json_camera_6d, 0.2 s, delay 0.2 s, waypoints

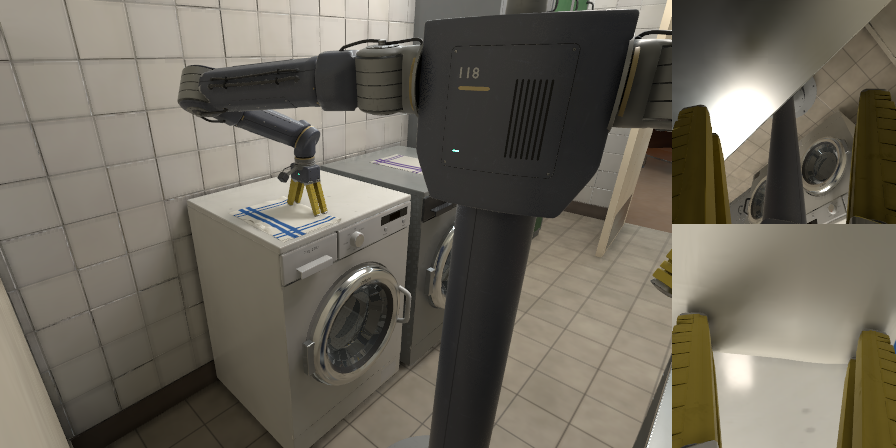R -96 -47 1289, 1 92 40, -67 -29 68, 110. L 289 51 245, 1 92 40, -100 3 -4, 110. Camera 1319, -1 -92 -40
{"right": {"position": [-0.096, -0.047, 1.289], "rotation": [-0.740, 0.274, -0.614, -0.672, -0.286, 0.683], "gripper": 0.110}, "left": {"position": [0.289, 0.051, 0.245], "rotation": [0.048, 0.396, -0.917, -0.999, 0.030, -0.039], "gripper": 0.110}}

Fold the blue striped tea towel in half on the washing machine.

{"right": {"position": [-0.087, -0.040, 1.280], "rotation": [-0.883, 0.197, -0.427, -0.470, -0.344, 0.813], "gripper": 0.110}, "left": {"position": [0.289, 0.051, 0.245], "rotation": [0.048, 0.396, -0.917, -0.999, 0.030, -0.039], "gripper": 0.110}}
